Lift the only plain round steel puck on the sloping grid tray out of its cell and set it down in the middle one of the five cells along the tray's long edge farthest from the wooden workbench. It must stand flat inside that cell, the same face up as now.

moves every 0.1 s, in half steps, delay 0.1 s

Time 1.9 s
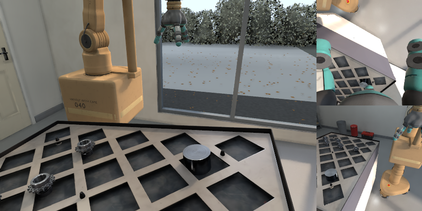C523 R517522483500600500593500464133t500420620i570540620m430540620e428434532

hold
R500504500
R500518500e500518500
R500532500e498536501
R498536501e497542502
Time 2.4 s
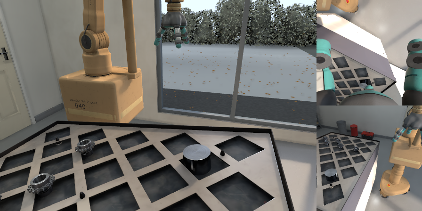C523 R517523483500600500593500464133t500420620i570540620m430540620e428435532

R498526501e498530501
hold
R500502500
hold
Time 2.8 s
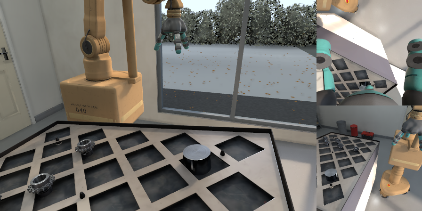C523 R517529483500600500593500464133t500420620i570540620m430540620e428442532

hold
R498500497
R487504482t500504500i497498500m503498500
R476512463499500498500t500507500i494496500m506496500
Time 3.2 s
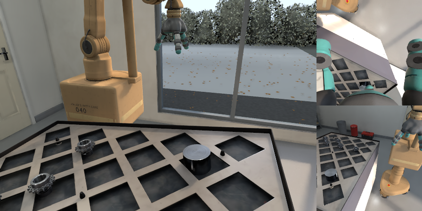C523 R517529482500600500593500464133t500420620i569540620m431540620e428442532

R465518444499498498500t500510500i491495500m509495500
R456520431499498498500t500511499i491495499m509495499
R453524420499498498500t500511499i491495499m509495499
R451526414498498497500t500511499i491495499m509495499
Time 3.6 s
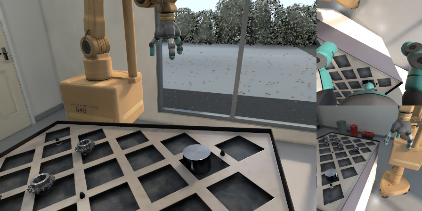C523 R509533470501600500594499465116t500432620i559534620m441534620e428442530

R452528409t500510500i491495500m509495500
R453528406499498498500i493496501m507496501
R462528405496498498500t500502500i499499500m501499500
R468530403496498498500t500502500i498499500m502499500
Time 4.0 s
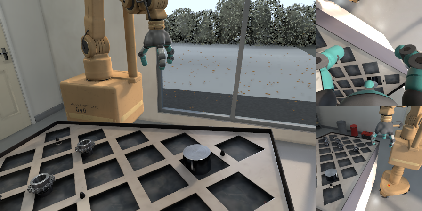C523 R499539450504600499594496467096t500442619i550529620m450529620e430443524

R475530403t500507500i493496500m507496500
R482530400499498498500t500514499i483490498m517490498
R493532397498498497500t500501500i499500500m501500500
R501532398496498498500t500496500
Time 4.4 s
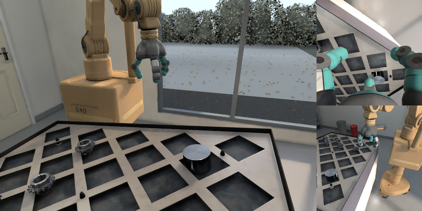C523 R494546429505600499595494468077t500450619i542524619m458524619e435447511

R512530400496498498500
R524530402498498497500
R532530404498498497500t500498500
R539530406
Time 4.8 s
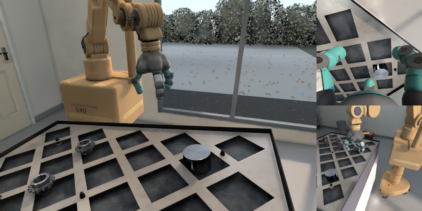C523 R497553407508600498595492470090t500444619i548528620m452528620e442456495

R545530409498498497500
R551530410498498497500
R555532415498498497500
R555536419498498497500
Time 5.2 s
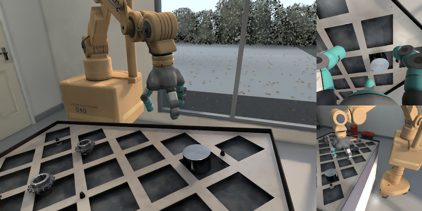C523 R506559390509600497595491471091t500444619i548528620m452528620e449472480

R555538426
R553540433496500498500
R543540450
R532538465
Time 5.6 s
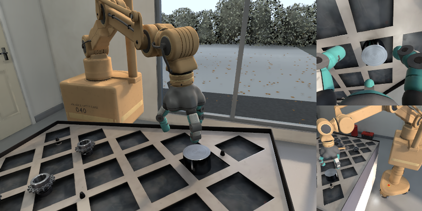C523 R518568372510599496595489472091t500444619i548528620m452528620e457494468

R520532480499500498500
R510524490
R503512498
hold
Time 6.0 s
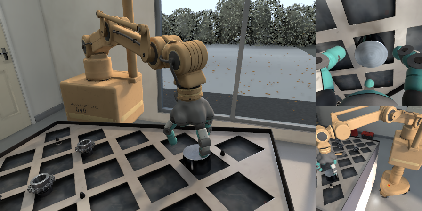C523 R521575368511599496595489472091t500444619i548528620m452528620e460509463

hold
hold
hold
R503516500
R507532500
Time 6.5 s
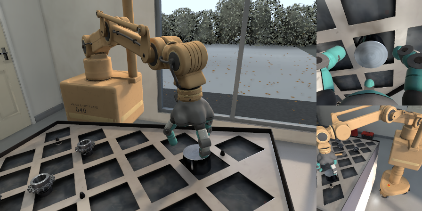C523 R521575368511599496595488472091t500444619i548528620m452528620e460509463

R509542499
R509544499
R507536500
R506524501
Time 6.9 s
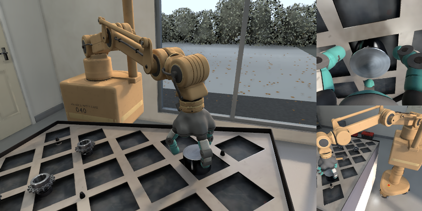C523 R523583367511599496595488472091t500444619i548528620m452528620e462516462

R503512500
hold
hold
R498498501
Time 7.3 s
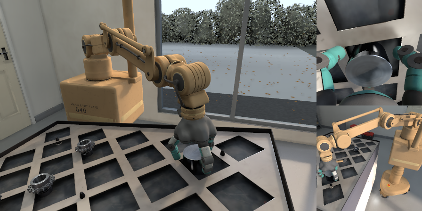C523 R524587367511599496595488472091t500444619i548528620m452528620e462520462

hold
Rt500502500i499499500m501499500
Rt500505500i496497500m504497500
Rt500509500i493496500m507496500
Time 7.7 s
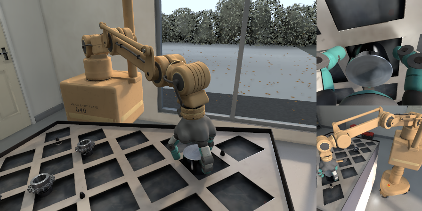C523 R524587367511599496595488472091t500444619i548528620m452528620e462519462

Rt500511500i490494500m510494500
Rt500512500i490494500m510494500
Rt500502500i497498500m503498500
Rt500507498i490494497m510494497
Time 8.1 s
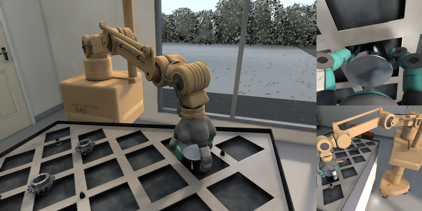C523 R524587367511599496595488472072t500454620i540523620m460523620e462519462

Rt500515495i481489492m519489492
R500496500t500520492i476486487m525486487
R500484500t500519493i477486488m524486488
R501470502m523487489
R498448504
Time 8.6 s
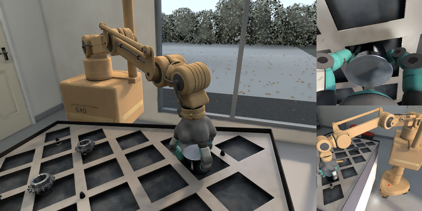C523 R524587367511599496595489472069t500455619i539522619m461522619e462520462

R491430509
R469422525
R448436544
R428462561
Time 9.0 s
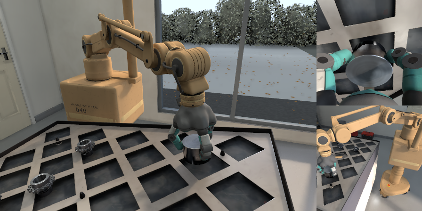C523 R523578368511599496595489472069t500455619i539522619m461522619e460508464

R419484570
R415498570
R415500570
R415498570
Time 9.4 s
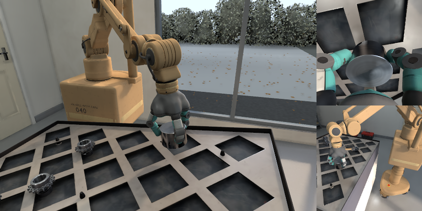C523 R506575382511599495595488472068t500455619i538522619m461522619e452482473

R417498569
R418500568
R418502568
R423504565
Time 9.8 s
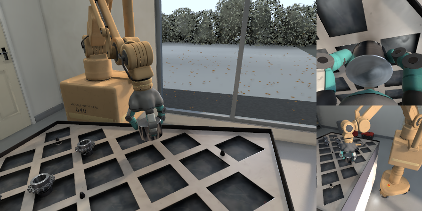C523 R491577395511599495595488472068t500455619i539522619m461522619e444469480

R430510557
R445520544
R462526532
R480524517
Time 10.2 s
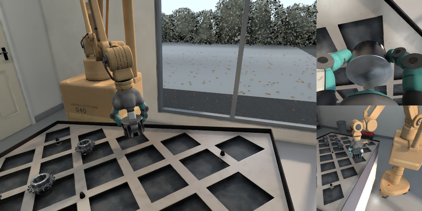C523 R474582409511599495595488472068t500455619i539522619m461522619e438463484

R493518507
R500506503
hold
R498488501
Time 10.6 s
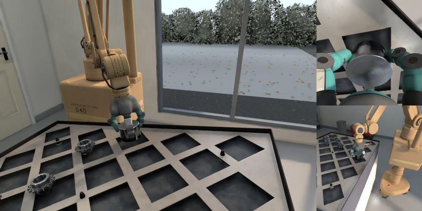C523 R472588411511599496595488472068t500455619i538522619m461522619e438465482

hold
R498490501
R501500502
R502510503
R502514503
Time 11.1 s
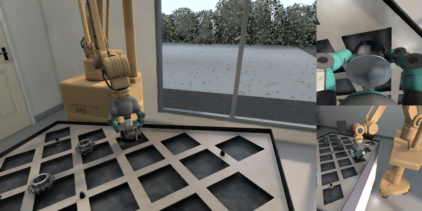C523 R472589411511599496595488472068t500455619i538522619m461522619e439466481

R501512502
R501504502
R501500502
R500498503
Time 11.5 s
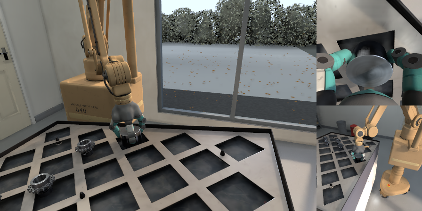C523 R472594411511599496595488472068t500455619i538522619m461522619e440469478

R498496501
hold
hold
R498504501t500509498i488493496m513493496
Rt500499500i499500500m501500500
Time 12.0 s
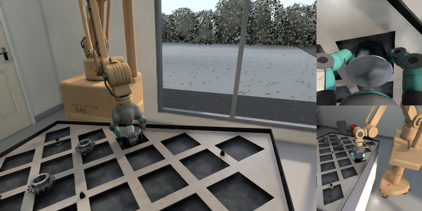C523 R473595411511599496595488472068t500455619i539522619m461522619e440469478

R500500500i501500500m500500501
Rt500499500m499500500
R498500501
R498498501t500499500i501500500
Rt500495500i504502500m496502500
R498496501t500490500i508505500m492505499
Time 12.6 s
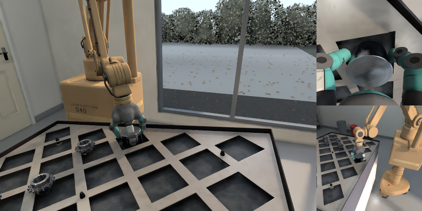C523 R473595411511599496595488472073t500453619i541523619m459524620e440469478

R498490501t500488500i511506500m489507499
R498484501t500492500i508505500m492505500
R498474501m496502500
R497464502i501501500
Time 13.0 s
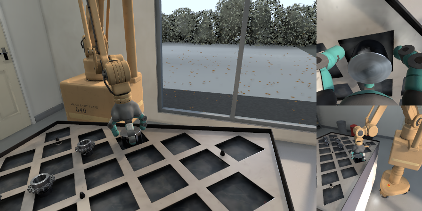C523 R472592411511599496595488472095t500442619i550529620m450529619e440468479

R493450505
R492438503
R492432503
R492434503
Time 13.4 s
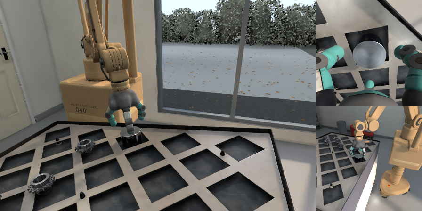C523 R471583412511599496595488472096t500442619i550529620m450529619e437462485

R492442503
R494456502
R497476502
R498492501
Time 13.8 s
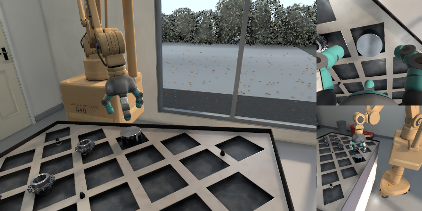C523 R470570412511599496595488472096t500442619i550529620m450529619e434456492

R500498500
hold
hold
R500500500
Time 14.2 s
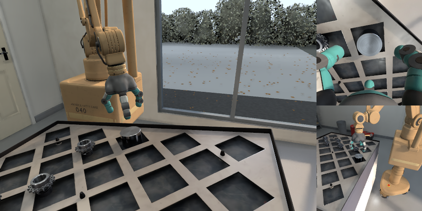C523 R470569412511599496595488472096t500442619i550529620m450529619e433455493

hold
hold
hold
hold
